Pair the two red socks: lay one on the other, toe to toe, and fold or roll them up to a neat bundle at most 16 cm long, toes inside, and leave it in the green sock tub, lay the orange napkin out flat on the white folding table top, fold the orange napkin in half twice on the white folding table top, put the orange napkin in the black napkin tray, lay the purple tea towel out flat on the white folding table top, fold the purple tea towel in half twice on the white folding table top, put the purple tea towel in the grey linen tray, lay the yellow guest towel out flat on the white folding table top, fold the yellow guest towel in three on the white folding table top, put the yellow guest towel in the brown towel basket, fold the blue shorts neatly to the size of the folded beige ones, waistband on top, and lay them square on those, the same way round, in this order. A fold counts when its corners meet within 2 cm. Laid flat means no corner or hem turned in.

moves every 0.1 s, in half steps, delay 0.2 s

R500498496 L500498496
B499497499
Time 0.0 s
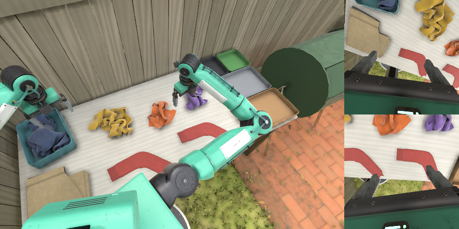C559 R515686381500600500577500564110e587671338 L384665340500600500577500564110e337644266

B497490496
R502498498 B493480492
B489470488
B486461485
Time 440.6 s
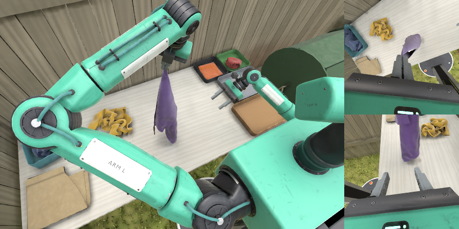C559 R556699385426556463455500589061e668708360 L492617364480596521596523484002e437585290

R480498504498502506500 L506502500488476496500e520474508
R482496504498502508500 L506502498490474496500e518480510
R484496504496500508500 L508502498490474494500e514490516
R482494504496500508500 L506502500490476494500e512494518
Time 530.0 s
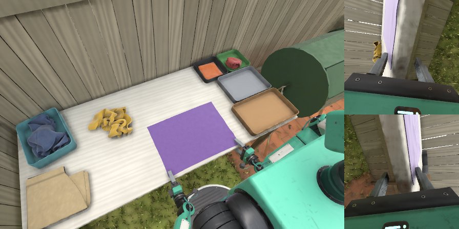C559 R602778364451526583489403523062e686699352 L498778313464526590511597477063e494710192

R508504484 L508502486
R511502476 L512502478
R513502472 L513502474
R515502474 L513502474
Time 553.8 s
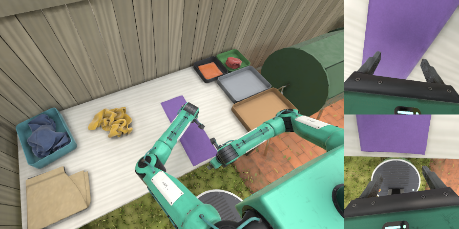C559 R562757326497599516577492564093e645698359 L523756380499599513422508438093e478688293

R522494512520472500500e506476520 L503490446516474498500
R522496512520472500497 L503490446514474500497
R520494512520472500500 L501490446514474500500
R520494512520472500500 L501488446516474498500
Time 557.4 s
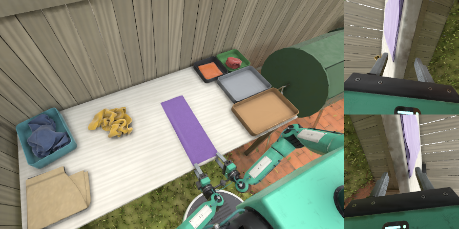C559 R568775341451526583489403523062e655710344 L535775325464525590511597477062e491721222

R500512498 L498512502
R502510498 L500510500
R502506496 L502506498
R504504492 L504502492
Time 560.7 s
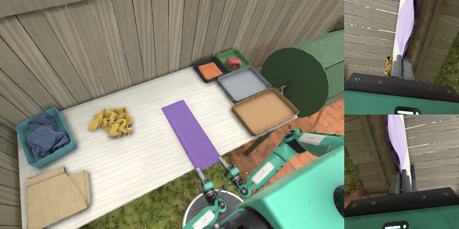C559 R571769336450509586496400508003e658714338 L537769319462509592504600492003e492721220

hold
R500498500 L502498498
hold
R500498500
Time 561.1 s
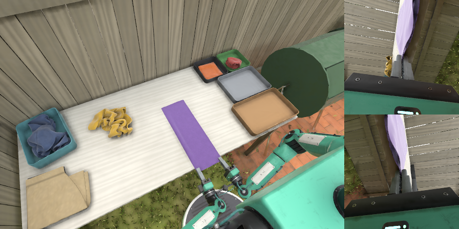C559 R571770335450509586496400508003e658714338 L538770319463509592504600492003e493721220

hold
hold
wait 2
R498486502492500496500 L500488502492500496500
R496474506482500492500 L498474506482500492500
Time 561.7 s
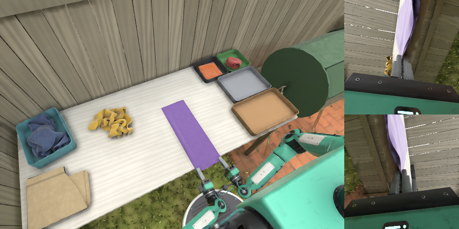C559 R571770336450509586496400508003e658714338 L538770319463509592504600492003e493721220

R492464514474500487500 L492464514474500487500e470484495
R490458520472500485500 L490458520472500485500e466484501
R489454524470500485500 L488452522470500485500e468486505
R492454522470500485500 L490452522470500485500e474488509
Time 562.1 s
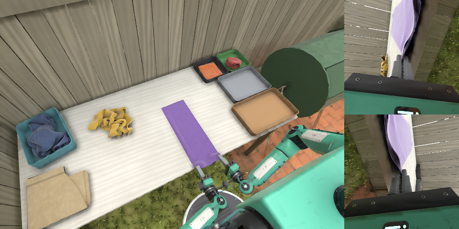C559 R570764338451525584489403522003e661711342 L536764321464524590511597478003e489719218

R492450520468500485500 L492452520468500485500e476488517
R490448520470500485500 L492452518468500485500
R485440524470500485500e501458544 L487442524470500485500
R481432530470500485500e495452548 L483432532470500485500
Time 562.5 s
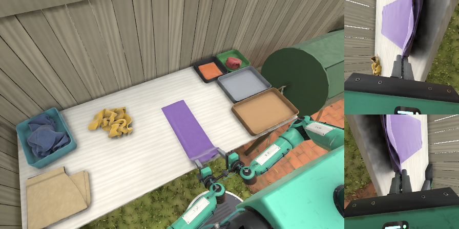C559 R568754343455548575479412543003e665703351 L534754326468548582521588457003e483717220

R481430532470500485500e493452548 L483428534470500485500
R483428534470500485500e491450546 L483426534470500485500
R485428532470500485500e489450544 L485428530470500485500
R485426530470500485500e485448542 L483426530470500485500
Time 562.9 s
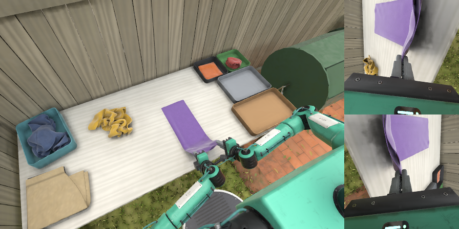C559 R564740349461568562470427561003e665693360 L531740333474568569530573439003e478714230

R485426530470500485500e483446540 L483426532470500485500
R487426532472500485500 L485426534472498485500
R489430530476500489500 L487430532476498487500
R489436528482500492500 L491436528482500492500
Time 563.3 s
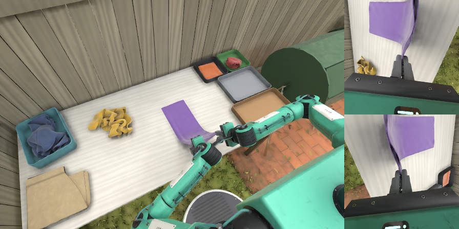C559 R560724356469583546463445575003e662682369 L527724340482583552537555425003e476712246

R489436528486500492500 L493436526486500494500
R489436528486500492500 L493434526486500494500
R489436526486500494500 L493436526486500494500e488456576
R489434528486502494500 L493436528486500494500e468436577
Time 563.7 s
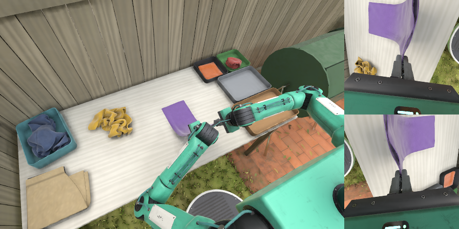C559 R558711363475591534460458581003e659673375 L525711347488590541540542419003e478708262

R491436526486500494500 L491436526486500494500e460424571
R491438526486500494500 L491434524486500492500e463420563
R493436526486500494500 L491434524486500492500e465416557
R493434524486500492500 L491436526486500492500e467414551
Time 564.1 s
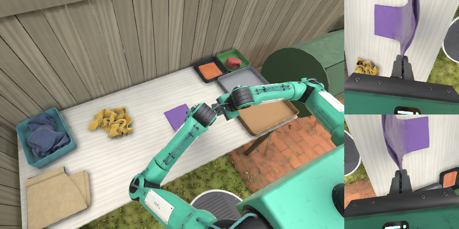C559 R556697369480595524458469585003e655665379 L523697353492595531542531415003e473696278

R493434524486500492500 L491436528486500494500e469412547
R492436522488500494500 L491438526486500494500e473412543
R494442520490500496500e486450514 L494444522490500494500e479420534
R498448516492500496500e494440514 L496450518492500496500e483432526
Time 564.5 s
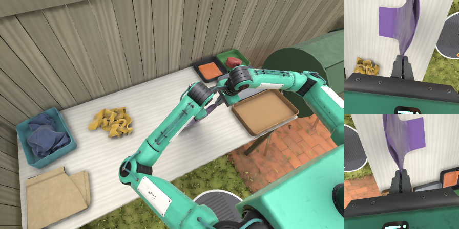C559 R554683375485598514457481588003e651657382 L521684359497598521543520412003e466678289

R500450516494500496500e494448510 L498450516494500496500e488434522
R498452516494500498500e494452508 L500452516494500496500e490436520
R498452518494500498500e496446508 L500450516496500496500e492434520
R500452518494500498500e494452506 L500452516494500498500e494436518
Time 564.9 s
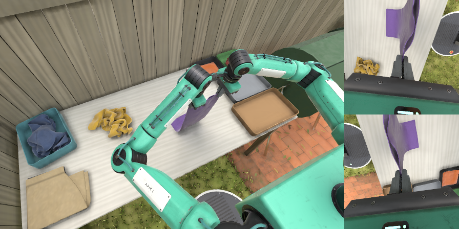C559 R553673379488599509456487589003e648647385 L520673363500599515544513411003e462662296

R500450520494500498500e494454504 L498450516494500498500e498434516
R500454518496500498500e494450502 L498454516494500496500e500438514
R500470510498500498500e494466502 L500470508e500462508
Re496490502
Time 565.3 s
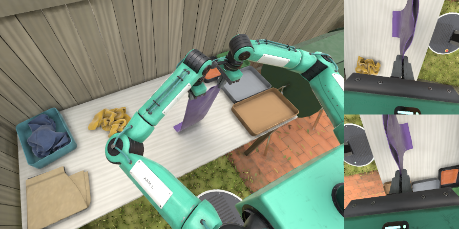C559 R553663384490599504456492589003e648636386 L520663368502599511544508411003e461648299

Le502500502
Re496502500
L500496498
hold
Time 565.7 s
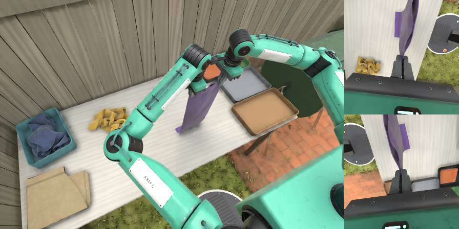C559 R553660385490599504456492589003e648631386 L520660369503599510544507411003e460643300

hold
hold
hold
R500480506498500498500 L500478504498500500500e502472506
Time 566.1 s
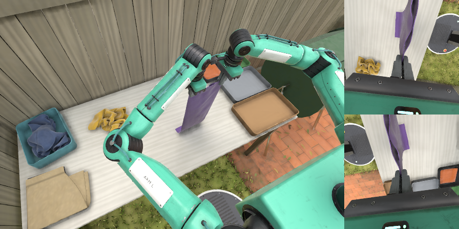C559 R553660385490599504456492589003e648631386 L520661368503599510544507411003e460643300

R500462512496502498500e490468500 L500458512496500498500e504444512
R504458510494504498500e498454500 L502456514496504498500e502438510
R510466502494506498500e502466498 L506466508496506498500e506446506
R510466498496508498500e500476498 L508466506496508498500e506446508
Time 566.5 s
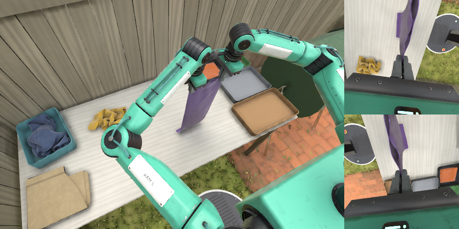C559 R553656387491600502456495590003e647628386 L519656370504600508544505410003e460637301

R510470494496508498500e502474498 L510470506496508498500e508450506
R510470494496508498500e506462496 L508468506496508498500e510450506
R512472494496510498500e506468496 L508472506496508498500e510452506
R516480488498514500500 L510482504498514498500e512458506
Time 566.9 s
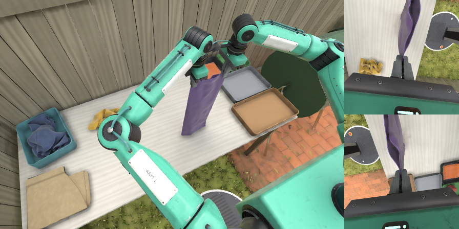C559 R555649387493600499461498592003e648621386 L521649373506600504539502408003e461625302

R520488482498520500500 L514490506500520500500e512464504
R522494478500522500500 L514494506500524500500e514480508
R522494478500524500500 L514492506500524500500e516492514
R520496478500524500500 L514494506500524500500
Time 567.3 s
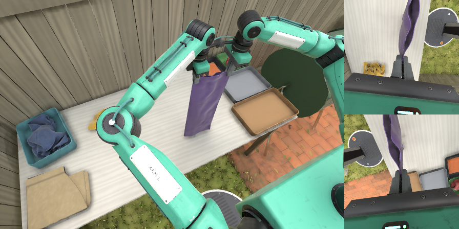C559 R558646385493600498473500596003e651617385 L523646374507600502528500404003e463616303

R519498476500524500500 L512496506500524500500
R521498472500526498500 L516498504500526500500
R523496468498530500500 L524498505500530500500
R523496464498530500500 L526498505500530500500
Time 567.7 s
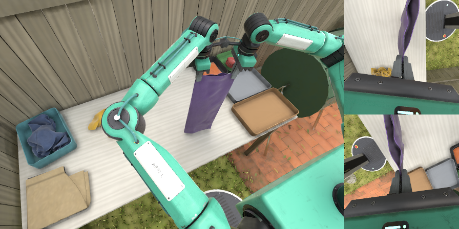C559 R563646380493600500490500600003e656616385 L526645377507600500510500400003e466615305

R523494464500530500500 L526498505502530500500
R523496464500530500500 L526498505502530500500
R521500464500532500500 L524500503500532500500e524496517
R519500464500532500500e512490496 L526498503500532500500e524484513
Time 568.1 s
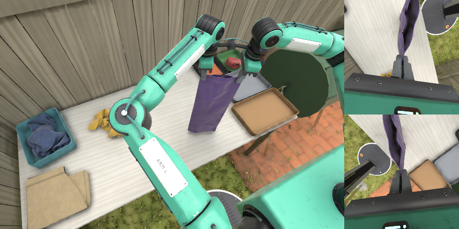C559 R568645374493600501513500599003e660615384 L532645378507600499487500401003e470615309

R515498464500530498500 L530496503500530500500e522476510
R515496462500530498500 L532496501502530500500e524482515
R515498460500532500500 L530500499500532500500e524496515
R513498462500532500500 L530498501500532498500
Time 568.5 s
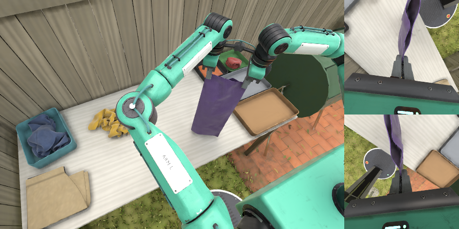C559 R572645367494600503536500593003e663612383 L538645379506600497465500406003e475612312

R513498466498530500500 L532496503500530500500
R511498468498530500500 L530498499500530500500
R507498468500528500500 L528498497502530500500
R503498468500528500500 L526498497502528500500
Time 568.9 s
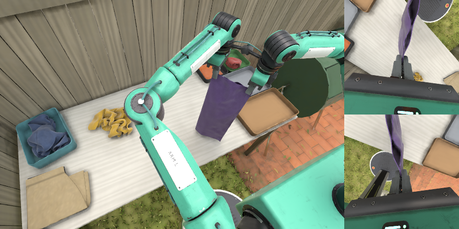C559 R575645360494600504556500583003e665610382 L545645380506600496444499417003e480611315

R501498470500528500500 L526498497500528500500
R503498470500528500500 L526498497500528500500
R503498472500528500500 L526498497500528500500
R501498474500524500500 L522498496500524500500
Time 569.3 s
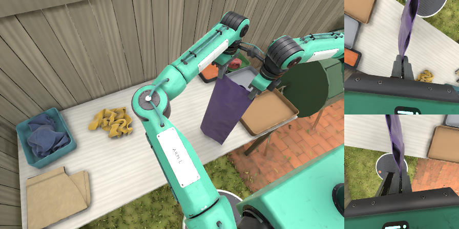C559 R576645354495600505572500569003e664608382 L550645380505600495428500431003e484612317

R498498478500522500500 L518498496500522500500e516494506
R496498480500522500500 L518498494500522498500e514482502
R494498482500520500500 L516498494500520498500e514476500
R494498484500518500500 L514498496502518500500e514484502
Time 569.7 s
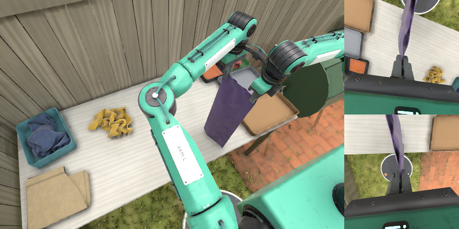C559 R576645349496600506584500555003e662606382 L555645380504600494416500445003e488611320

R494498488500514500500 L512498496502514500500
R496498492500508500500 L506498496500508500500
hold
hold
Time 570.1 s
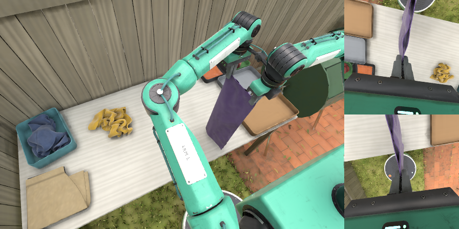C559 R575645347497600506590500545003e660604381 L559645380503600494411500455003e491607320

hold
L500498496
hold
L498498496
R498498496 L496498494
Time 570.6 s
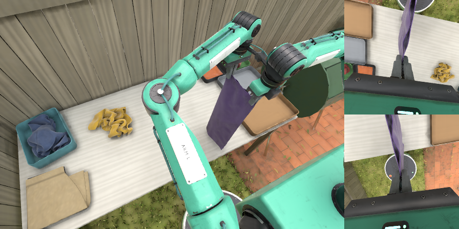C559 R575645347497600506590500544003e660604381 L558645380503600493410500456003e491608320

hold
hold
L500498496
R500498496
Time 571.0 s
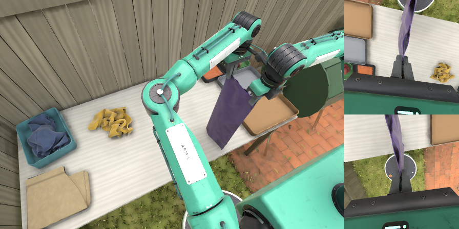C559 R575645347497600506590500544003e660604381 L558645380503600494410500456003e491608320

hold
hold
hold
hold
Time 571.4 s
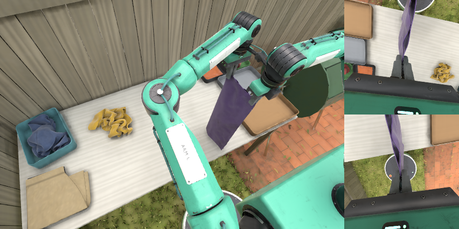C559 R575645347497600506590500544003e660604381 L558645380503600493410500456003e491608320

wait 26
R492506494504500494500 L492506494502500494500
R484514490506500488500 L484514490506500490500
R472524485506500486500 L472524483506500486500
R466532481506500488500e440494505 L464532479506500486500
R462536479504500492500 L461538475504500490500
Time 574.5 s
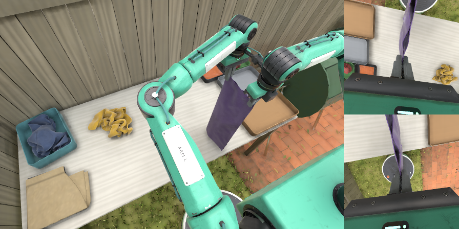C559 R573648346502600509590494544003e655603382 L557647379507600496411505456003e487610318

R460536479504500494500 L461536473502500494500
R460538479 L461536475502502496500
R458536477502500496500 L458534477502502496500
R458536477502500496500 L458534479502500496500
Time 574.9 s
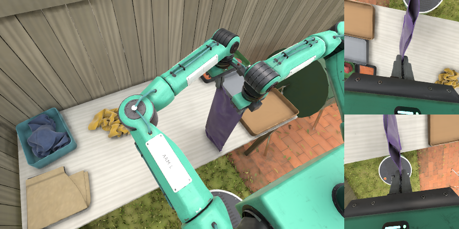C559 R565656342508599512589487544003e642603382 L548656375514599499411512456003e475617313

R458536477502500496500 L458536479502500496500e461524469
R459538475502500496500 L458538479502500496500e461524467
R461538475 L458538479502500496500e461528465
R459540475502500498500 L456538477
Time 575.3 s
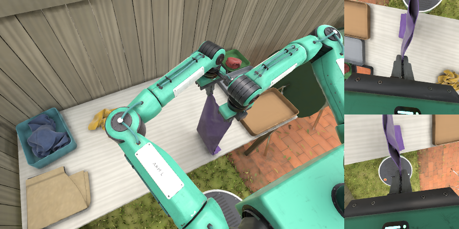C559 R556664338512598513589484544003e628605382 L539664370517599500411516457003e466623306

R455544475 L455544475500500498500
R453544473502500500500 L455544473
R453546473e440522485 L453546473
R453546473e442522483 L455544475502500500500
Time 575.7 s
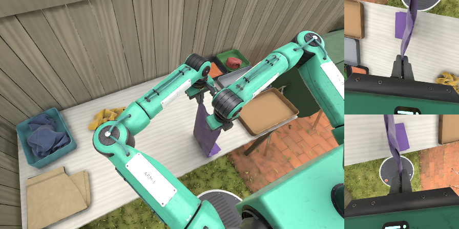C559 R546673333513598514588482543003e615610380 L529673366519598501412518456003e457628298

R455546473500500500500 L455544475502500498500
R455546473 L455546475
R455544475502500498500 L455546475
R456542477 L454544477
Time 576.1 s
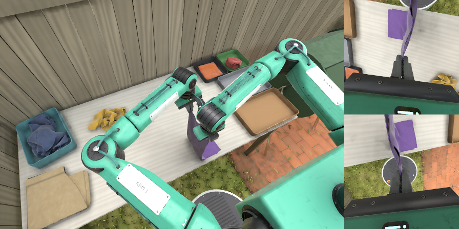C559 R535684328514598514588481543003e602615376 L519683361520598502412519457003e450634289

R457544475 L455546475
R454544477 L455546475502500498500
R456544477500500500500 L459544473
R458542477 L459542475e481514460
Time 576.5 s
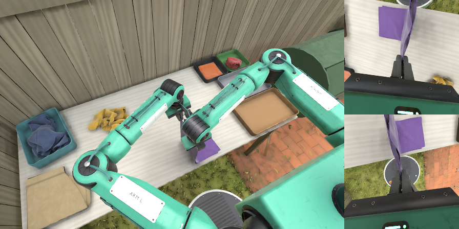C559 R525693323515598515588480543003e590621370 L508693356521598502412519457003e445639280

R459546475e459528469 L456544477
R460550477498500506500 L458550479498500504500
R466552479496500512500 L466554481496500510500
R482556488492500516500 L482556488492500518500
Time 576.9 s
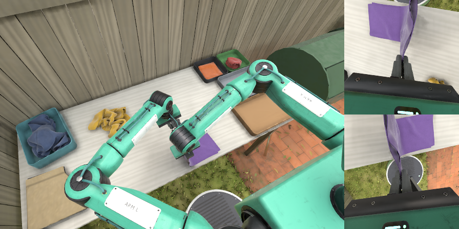C559 R515703318515598515588480543003e581628364 L499703351521598502412520457003e440643270

R500556498490500522500 L498552498490500522500
R524554511487500526500 L524552511487500526500
R542552519487500528500 L544552519487500528500
R550544519487500524500e579530548 L554544521489500524500
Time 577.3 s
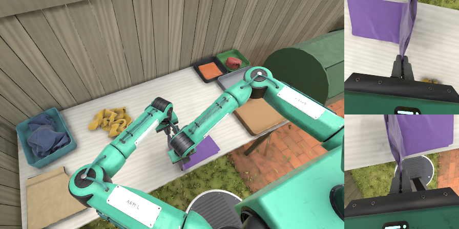C559 R512716316503600509590494544003e581636364 L495716349509600496411506456003e441646272

R550536517490500520500 L550534519492500520500
R546532517494500516500 L544530517494500518500
R544532519494500516500 L546532517494500516500e555510565
R546532519492500516500 L548532521492500516500
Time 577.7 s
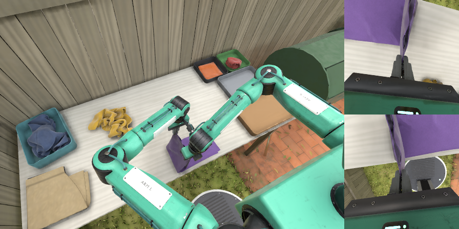C559 R522725321486599501589512543003e597643374 L505725354492599488411488456003e451650287

R550530521492500516500 L550530523492500516500
R550532521492500516500 L550532521494500516500
R546532521492500516500 L548532521494500516500
R542536519494500516500e576526510 L542536517494500516500
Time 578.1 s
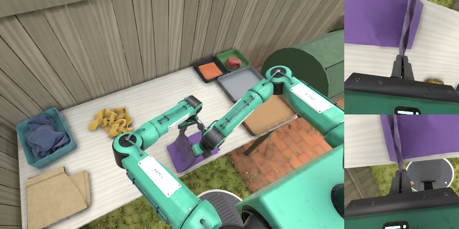C559 R531732325475597495587525543003e613649379 L515732358481597482413475457003e463653301

R540542517494500514500 L540540517494500514500
R536542515494500512500 L536540517496500512500
R534542515494500512500 L534540515494500512500
R534540517494500514500 L534540515494502514500
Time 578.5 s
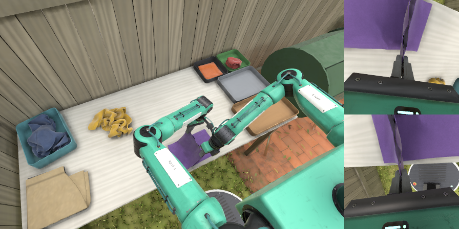C559 R540741329465593490584536541003e630656382 L524741363471593477417464458003e477658311

R534538515494500514500 L534540515496502512500
R526532511496500510500 L528532511498500510500
R518526506498500506500e524510497 L518524506498500506500
R514522506 L512522504498500504500
